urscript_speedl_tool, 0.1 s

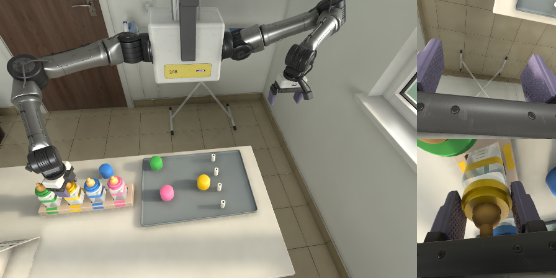R -486 809 440, 0 100 0, 2 0 100, 55. L 323 571 711, 0 100 0, -99 0 -15, 94. Base. Camera 940, 4 76 65, 100 -5 0

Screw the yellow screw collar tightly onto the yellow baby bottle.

speedl(in_tool([0.000, 0.000, 0.000, 0.00, -0.02, 0.13]), a=5) # right
rq_move(122) # right
speedl(in_tool([0.000, 0.000, 0.000, 0.00, 0.00, 0.00]), a=5) # left
rq_move(0) # left
set_base([0.000, 0.000, 0.00])
